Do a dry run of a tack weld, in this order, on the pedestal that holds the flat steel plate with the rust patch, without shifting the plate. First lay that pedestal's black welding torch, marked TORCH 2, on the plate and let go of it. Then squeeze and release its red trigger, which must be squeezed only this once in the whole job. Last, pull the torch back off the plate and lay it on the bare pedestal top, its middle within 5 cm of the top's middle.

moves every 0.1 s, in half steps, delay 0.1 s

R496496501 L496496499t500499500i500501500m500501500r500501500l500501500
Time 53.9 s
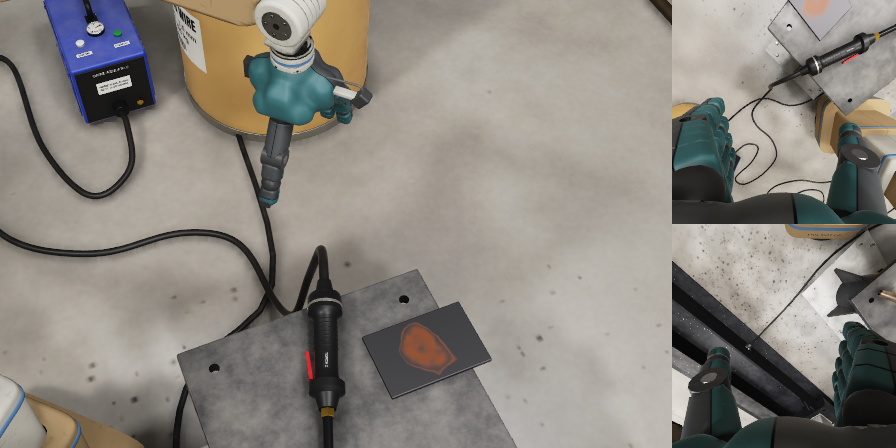C555 R470777266500600500538500592156t500404681i543593684m514593684r486593684l457593684e390715291 L485771475500600500462500408156t500597680i543407683m514407683r486407683l457407683e408705508

L500498488500508500500t500494500i500506500m500506500r500506500l500506500
L507502472500522500500t500488500i500512500m500512500r500512500l500512500
R496498499 L515510450500540500500t500489500i500512500m500512500r500512500l500512500
L520518431500556500500t500490500i500511500m500511500r500511500l500511500
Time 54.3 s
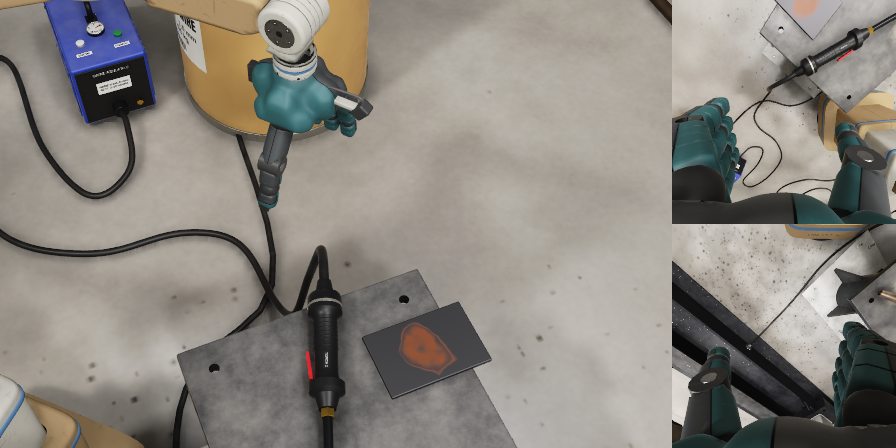C555 R470777266500600500538500592156t500404681i543593684m514593684r486593684l457593684e390714291 L486772471500600500451500413147t500589681i543416684m514416684r486416684l457416684e410708505

L522522423502564498500t500490499i500511500m500511500r500511500l500511500
L524522422502566498500t500490500i500511500m500511500r500511500l500511500
L522524423500564500500t500490500i500511500m500511500r500511500l500511500
L520524421500564500500t500490500i500511500m500511500r500511500l500511500
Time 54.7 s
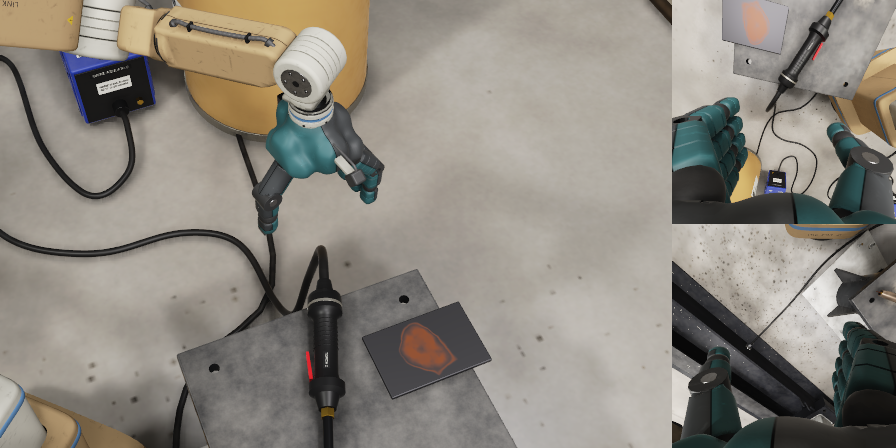C555 R470777266500600500538500592156t500404681i543593684m514593684r486593684l457593684e390715291 L492777454500600500415500447122t500577681i543429684m514429684r486429684l457429684e416722490

L521520417500566498500t500490500i500511500m500511500r500511500l500511500
R496496501 L522516412500566498500t500490500i500511500m500511500r500511500l500511500
L519514425502554498500t500490500i500511500m500511500r500511500l500511500
L512510447502540498500t500490500i500511500m500511500r500511500l500511500
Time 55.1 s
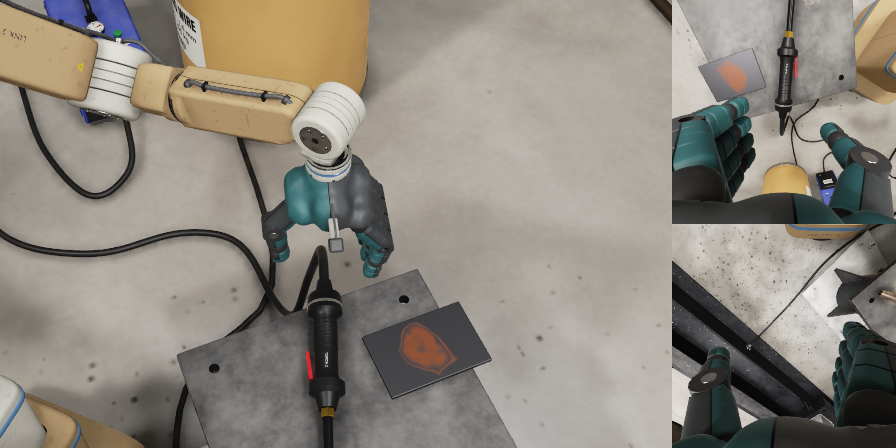C555 R470777266500600500538500592156t500404681i543593684m514593684r486593684l457593684e390715291 L497783436499600499400499494099t500567681i543442684m514442684r486442684l457442684e422730470

L505504471500524498500t500490500i500512500m500512500r500512500l500512500
L500500490t500490500i500510500m500510500r500510500l500510500
Lt500490500i500505500m500505500r500505500l500505500
Lt500489500i500504500m500504500r500504500l500504500
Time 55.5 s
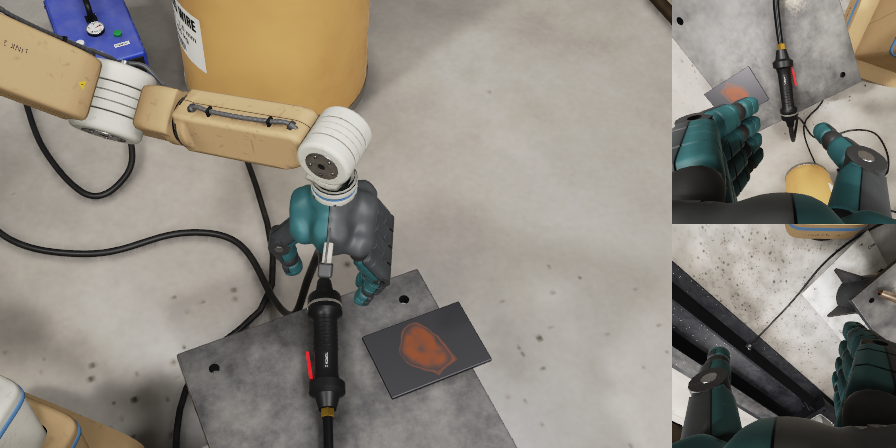C555 R470777266500600500538500592156t500404681i543593684m514593684r486593684l457593684e390715291 L499785430500600500400500509075t500557681i543455684m514455684r486455684l457455684e423732463

Lt500500499i500501500m500501500r500501500l500501500
Lt500493499i500505499m500505499r500505499l500505499
L496494499t500497500i500501500m500501500r500501500l500501500
L494492499t500495500
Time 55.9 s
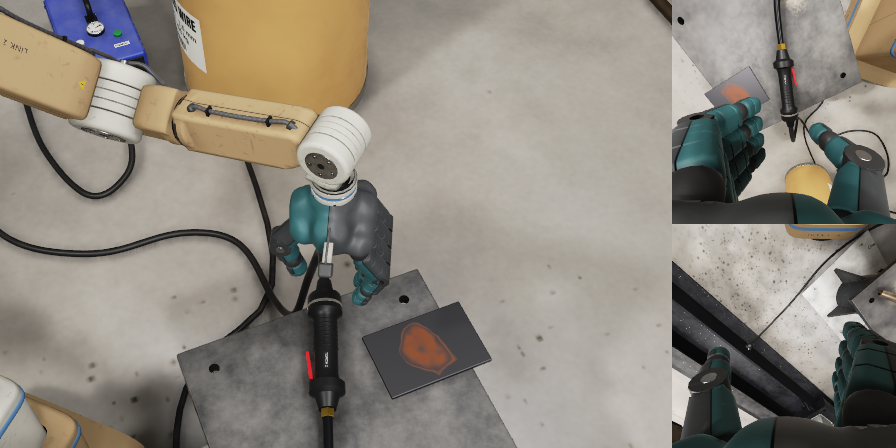C555 R470777266500600500538500592156t500404681i543593684m514593684r486593684l457593684e390715291 L499785430500600500400500509066t500550681i543459684m514459684r486459684l457459684e423732463

Li500501500m500501500r500501500l500501500
Lt500489498i500505499m500505499r500505499l500505499
Lt500498500i500500499m500500499r500500499l500500499
Lt500499500i500498500m500498500r500498500l500498500
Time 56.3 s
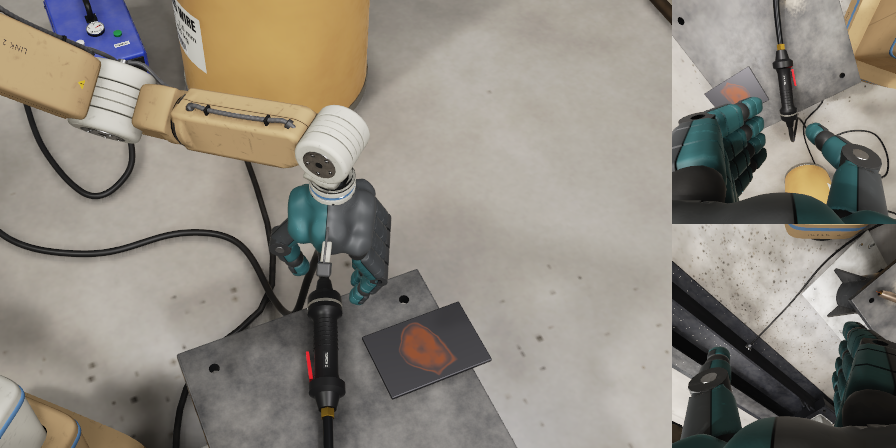C555 R470777266500600500538500592156t500404681i543593684m514593684r486593684l457593684e390715291 L498784430500600500400500509057t500544680i543461683m514461683r486461683l457461683e423732463

hold
R496504501e510494500 L500502498e510504488
R496516501e510508500 L500514498e510516488
R496530499e510522500 L498528498e508530490
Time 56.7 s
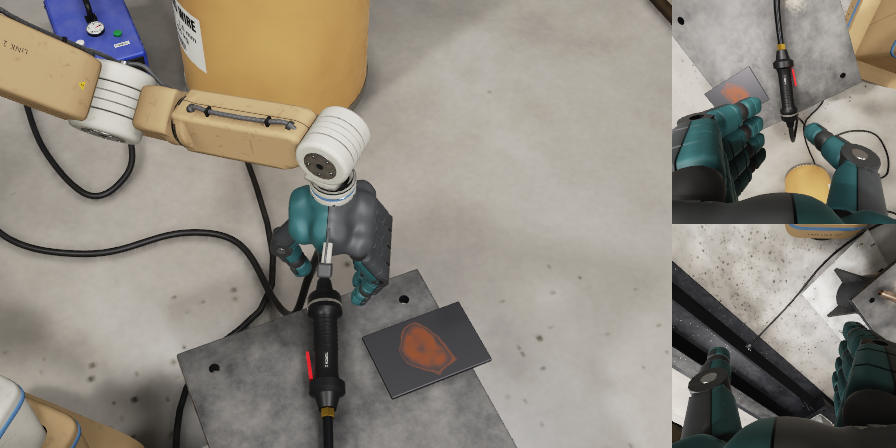C555 R470778266500600500538500592156t500404681i543593684m514593684r486593684l457593684e390715291 L499785430500600500400500509060t500544680i543458683m514458683r486458683l457458683e423733463

R496540499e510530500 L496540499e506540491
R496550499e510534500 L496548499e504544489
R494544501e510534500 L498544498e506542491
R494540501e510534500 L498540500e508540490
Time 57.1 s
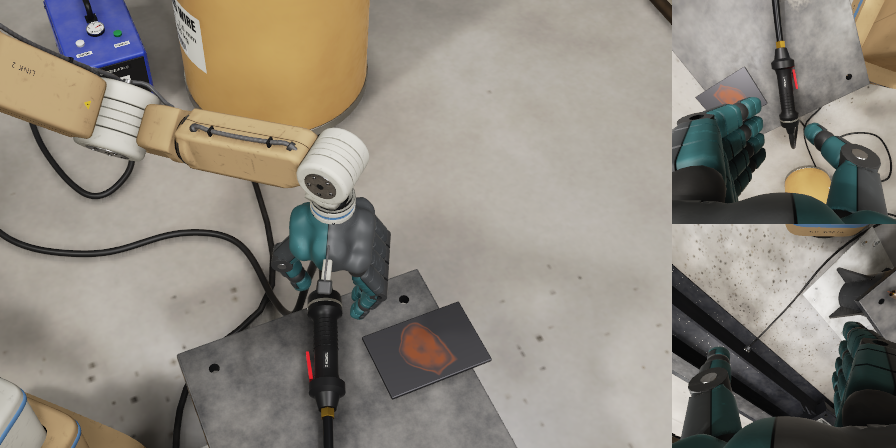C555 R470789266500600500538500592156t500404681i543593684m514593684r486593684l457593684e390724291 L499796430500600500400500509060t500544680i543458683m514458683r486458683l457458683e423741463

R496536501e510532500 L498536500e509538492
R496536499e510530498 L496534499500500500500e509538492
R498534498e512530498 L498534498e509538492
R496534501e512532498 L498532500e509538494
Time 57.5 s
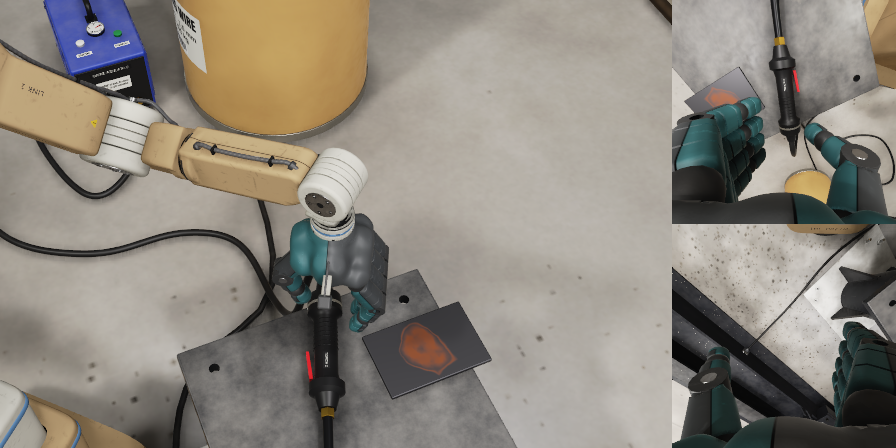C555 R469798266500600500538500592156t500404681i543593684m514593684r486593684l457593684e390734291 L498805430500600500400500509060t500544680i543458683m514458683r486458683l457458683e423751463

R496534501e510534498 L498532500e509538494
R496536501e510534498 L498534500e509538494
R498536500e510534498 L498534498e509538492
R498528500e509534496 L498528498e509538496
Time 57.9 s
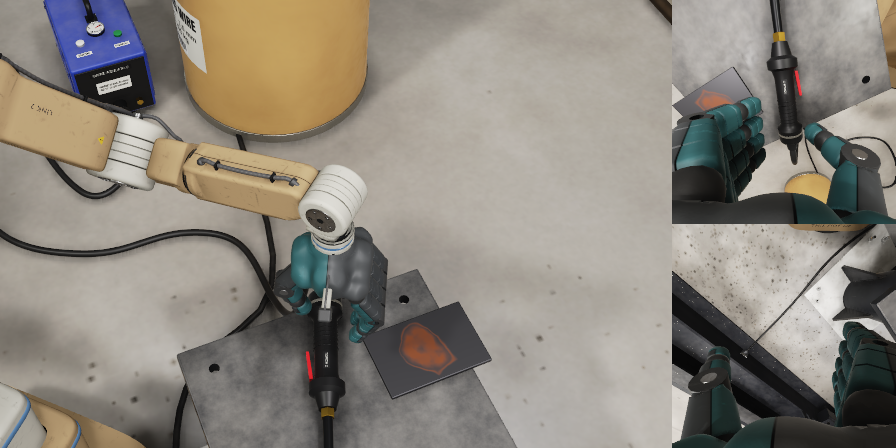C555 R469806266500600500538500592156t500404681i543593684m514593684r486593684l457593684e390744291 L498813430500600500400500509060t500544680i543458683m514458683r486458683l457458683e424759463

R498512498e509526496 L498514500e512528498
L498500500
hold
hold
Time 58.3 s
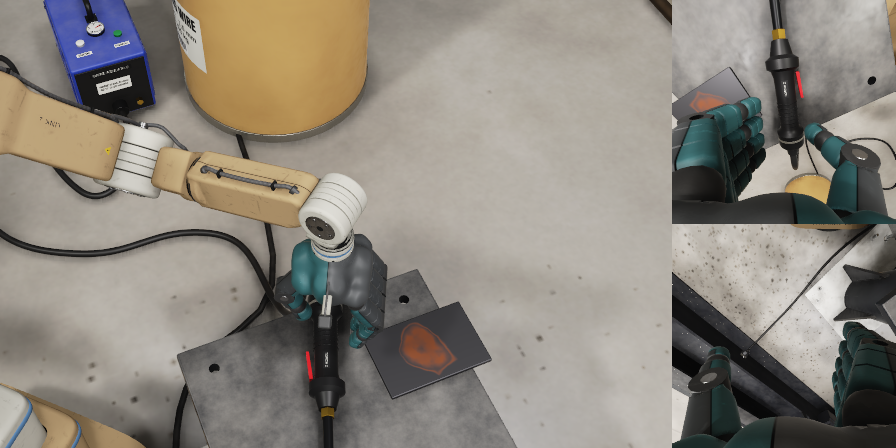C555 R470809266500600500538500592156t500404681i543593684m514593684r486593684l457593684e390751290 L499816430500600500400500509060t500544680i543458683m514458683r486458683l457458683e424766465

hold
hold
L497514496
L495532495
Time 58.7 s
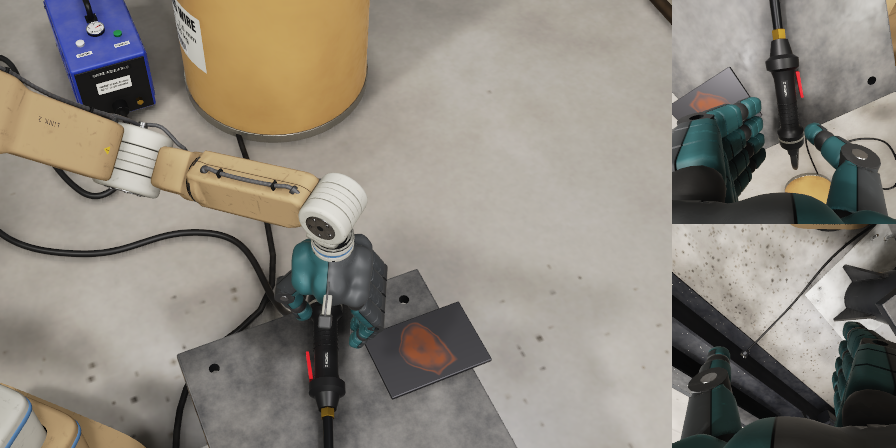C555 R470809266500600500538500592156t500404681i543593684m514593684r486593684l457593684e390751290 L499817430500600500400500509060t500544680i543458683m514458683r486458683l457458683e424765464

L491548496
L491554498
L491554498500500498500
L496546499
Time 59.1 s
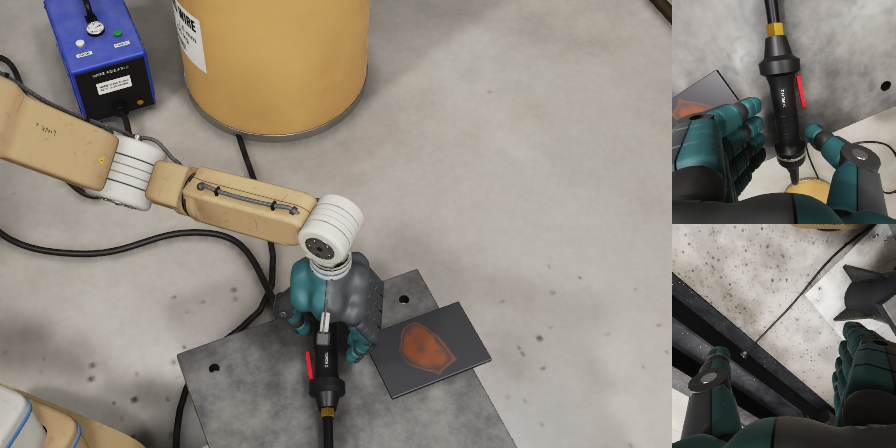C555 R470809266500600500538500592156t500404681i543593684m514593684r486593684l457593684e390751290 L497828429500600500400500509060t500544680i543458683m514458683r486458683l457458683e422768461

L496534499
L496522499
L498512498
L498504498
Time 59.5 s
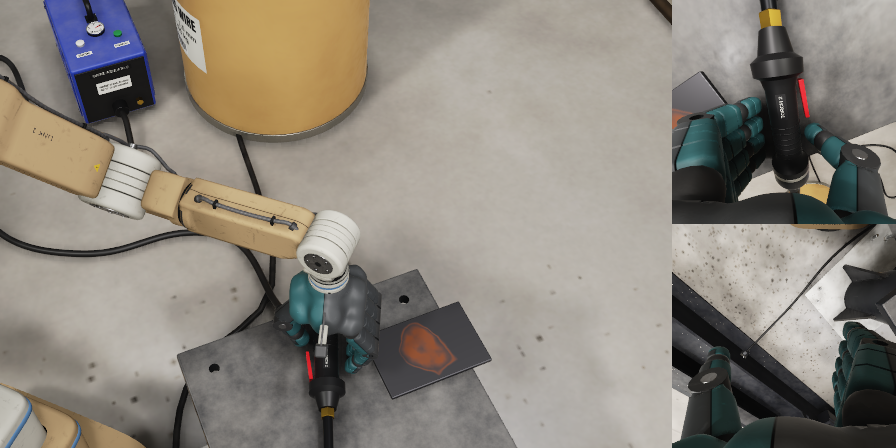C555 R470809266500600500538500592156t500404681i543593684m514593684r486593684l457593684e390751290 L497836429500600500400500509060t500544680i543458683m514458683r486458683l457458683e419771459

hold
hold
Lt500497500i500503500m500503500r500503500l500503500
Lt500492500i500508500m500508500r500508500l500508500
Lt500488500i500512500m500512500r500512500l500512500
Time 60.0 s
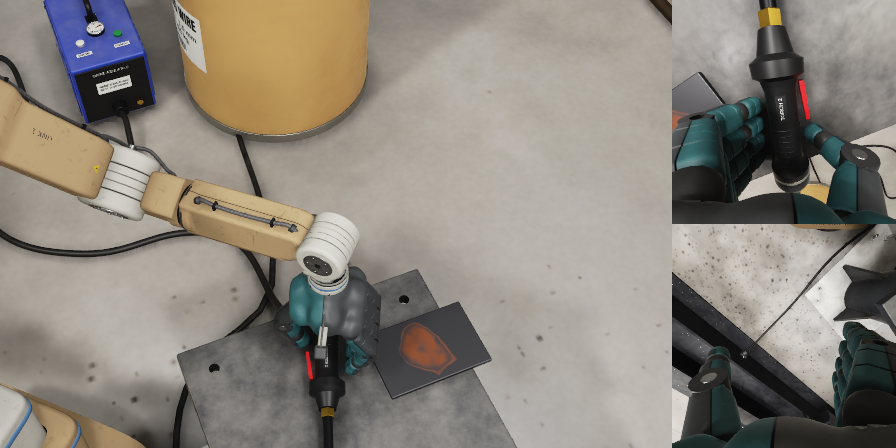C555 R470809266500600500538500592156t500404681i543593684m514593684r486593684l457593684e390751290 L497837429500600500400500509058t500544680i543460683m514460683r486460683l457460683e419771459

Lt500488500i500512500m500512500r500512500l500512500
Lt500488500i500512500m500512500r500512500l500512500
Lt500499500i500502500m500502500r500502500l500502500
Lt500490497i500502499m500502499r500502499l500502499
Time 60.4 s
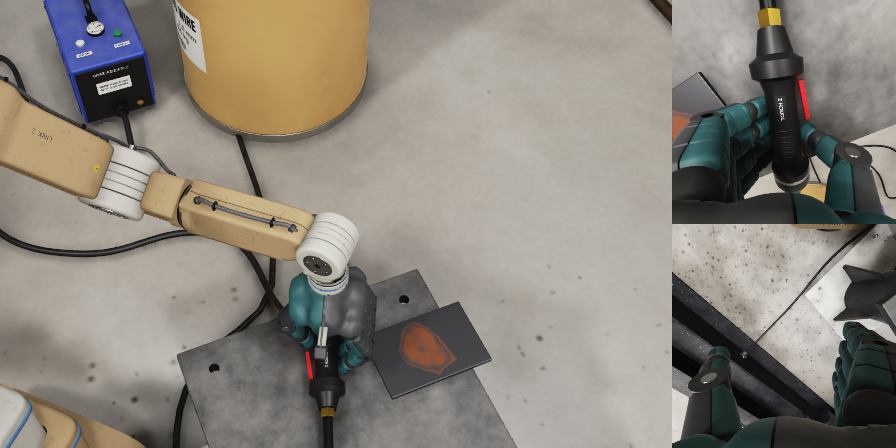C555 R470809266500600500538500592156t500404681i543593684m514593684r486593684l457593684e390751290 L497837429500600500400501509037t500535681i543472684m514472684r486472684l457472684e419771459

Lt500478492i500506497m500506497r500506497l500506497
Lt500470488i500511496m500511496r500511496l500511496
Lt500472489
Lt500472489i500513496m500512496r500512496l500513496
